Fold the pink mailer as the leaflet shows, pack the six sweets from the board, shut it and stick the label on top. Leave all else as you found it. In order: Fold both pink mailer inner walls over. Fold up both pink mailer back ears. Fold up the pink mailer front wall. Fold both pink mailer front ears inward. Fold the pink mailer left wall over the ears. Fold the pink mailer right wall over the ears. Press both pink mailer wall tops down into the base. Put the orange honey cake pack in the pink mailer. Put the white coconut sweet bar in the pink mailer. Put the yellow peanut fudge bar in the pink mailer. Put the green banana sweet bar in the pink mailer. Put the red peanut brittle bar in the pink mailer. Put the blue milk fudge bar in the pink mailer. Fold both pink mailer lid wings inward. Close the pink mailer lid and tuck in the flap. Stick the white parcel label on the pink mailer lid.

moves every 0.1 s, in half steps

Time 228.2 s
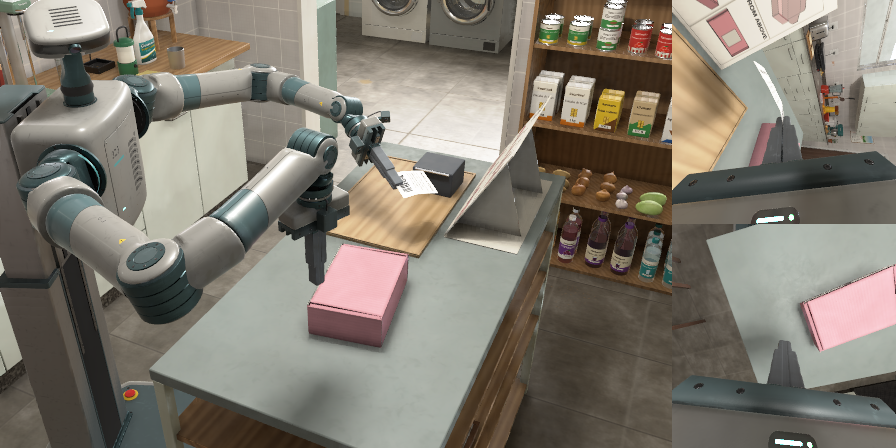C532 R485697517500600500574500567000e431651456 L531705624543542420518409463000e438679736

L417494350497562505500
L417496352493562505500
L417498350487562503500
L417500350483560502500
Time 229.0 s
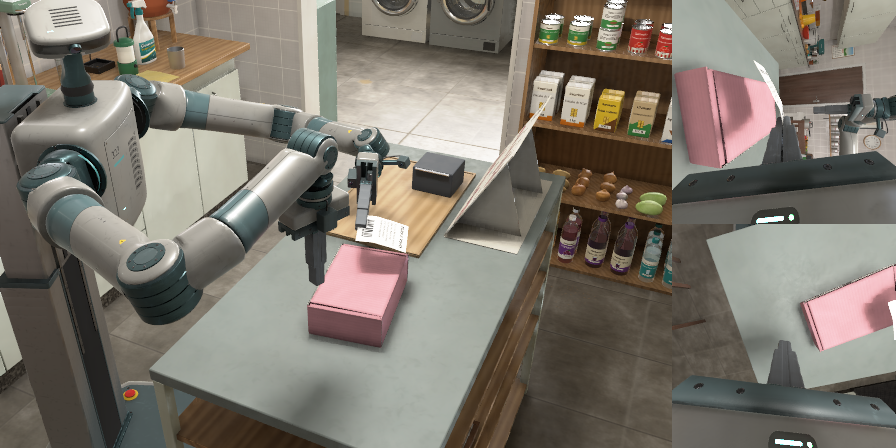C532 R485697517500600500574500567000e431651456 L507706577484527405498404473000e457697704

R505500513 L445502406478534499500
R518504531500504500500 L458502431484524500500
R539512562500510500500 L474516461490516500500
R561518592500514500500 L486534482
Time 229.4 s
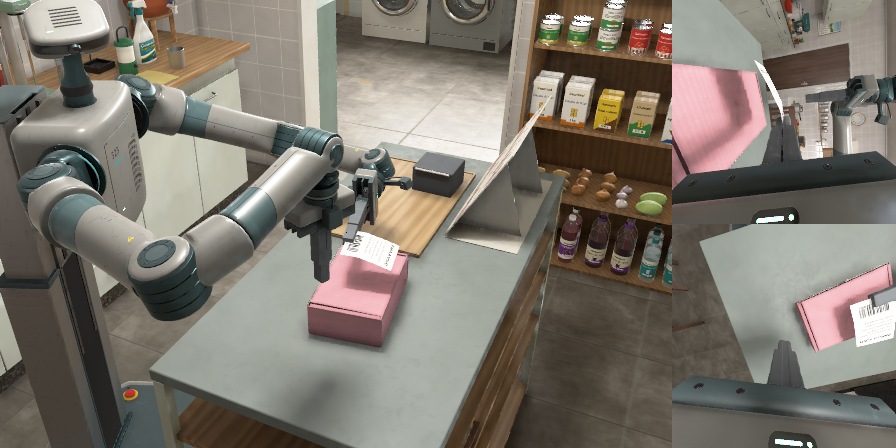C532 R489698522500600500576500565000e434651459 L501708566471519406495402482000e460704690

R583524621500520500500 L493550496
R597530641500522498500 L498558502
R601534650500524498500 L493556503
R598536647500524498500 L487554503
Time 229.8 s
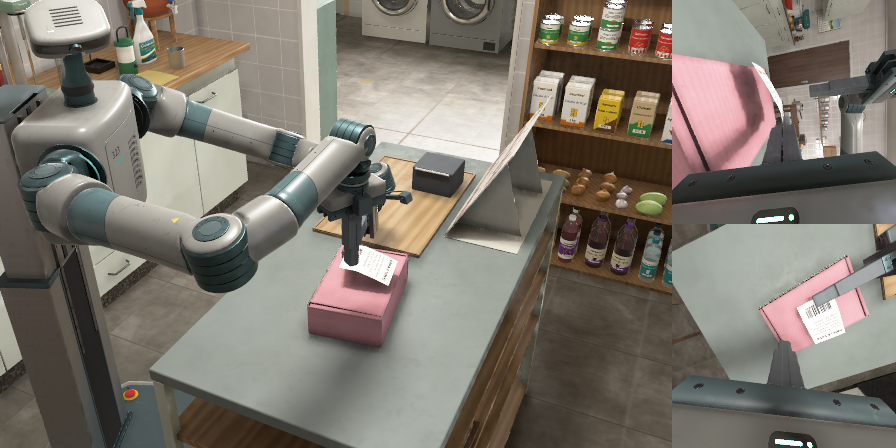C532 R504703543500600500583500555000e449652476 L500716566470518406494402482000e459709688

R583546632500522498500 L481550504
R566562609500518498500 L480544506
R538580576 L483536504
R517588545501506496500 L489526504
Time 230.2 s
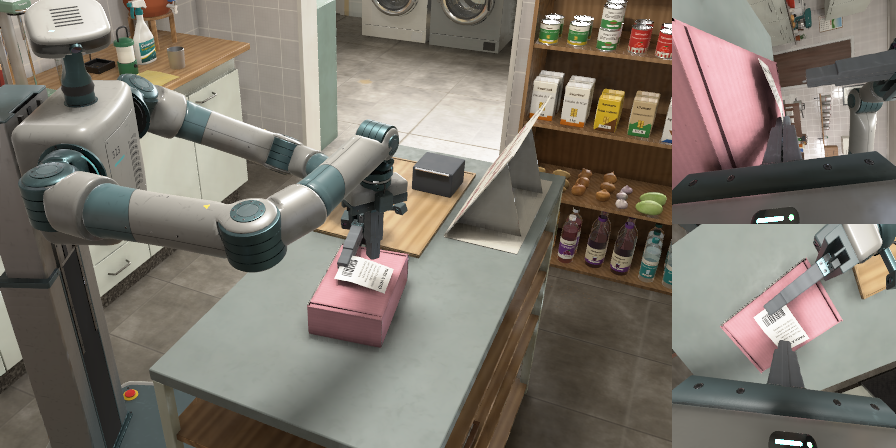C532 R514711559499600500588501548000e460656495 L498723567470518406494402482000e456713689

R499580522 L494514501
R490566508
R491540504
R494520501
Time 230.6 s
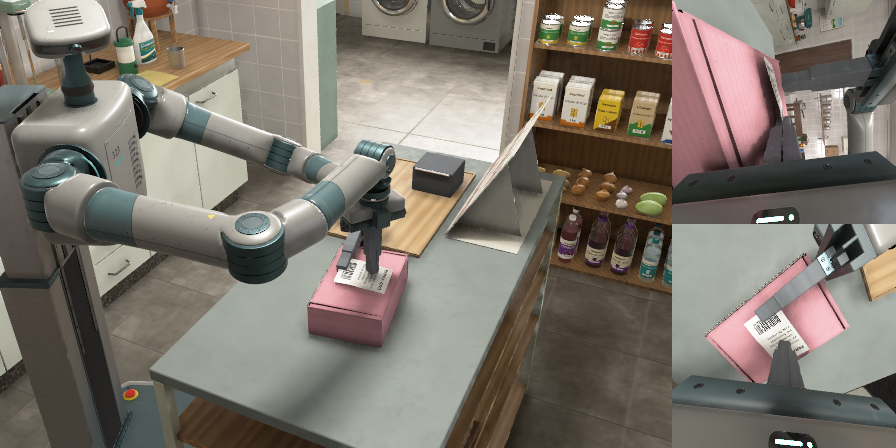C532 R514723562501600500588499547000e460662496 L497725567470519406494402482000e456714689

hold
hold
hold
R498514500 L496496499500500500514
R498528500 L496494501500500500513
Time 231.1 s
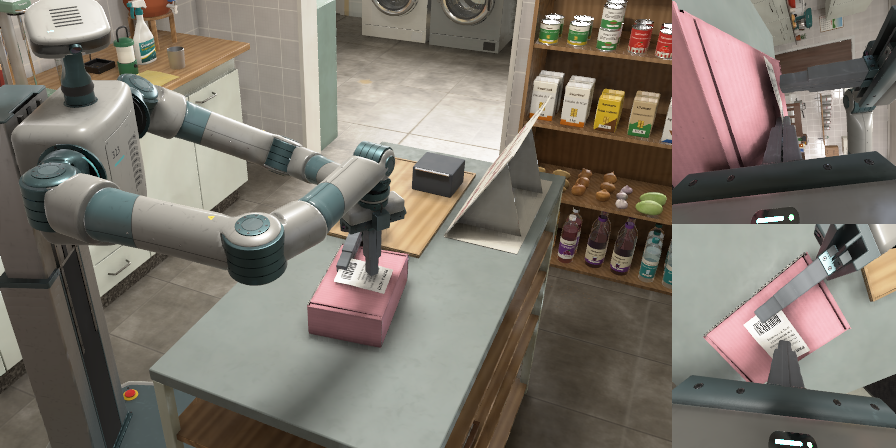C532 R513724562501600501588499547000e460663495 L497725567470519406494402482008e456714689

R498536500
R498534500 L498496502
R496524499 L499496504
R496516499 L502496509
